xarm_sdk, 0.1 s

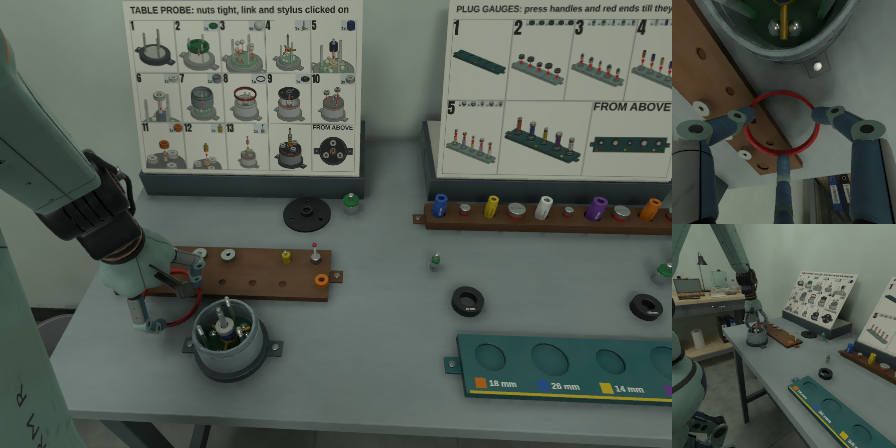R 389 165 926, 18 0 -98, -51 85 -9, 74, tips 0 -46 146, 38 21 146, -40 22 146. Base. Camera 27 -127 1467, 69 6 -72, 6 -100 -2
arm.set_servo_cartesian([389.0, 164.9, 925.5, -174.6, 9.1, -148.2])
arm.set_gripper_position(444)
arm.move_thumb(0.0, -45.6, 146.3)
arm.move_index(38.0, 21.3, 145.9)
arm.move_middle(-40.3, 22.4, 146.4)
base.move(0.0, 0.0, 0.0)

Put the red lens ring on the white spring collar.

arm.set_servo_cartesian([389.9, 165.9, 929.9, -174.6, 9.1, -148.2])
arm.set_gripper_position(355)
arm.move_thumb(0.0, -34.9, 144.4)
arm.move_index(20.6, 12.0, 141.0)
arm.move_middle(-22.8, 13.2, 142.4)
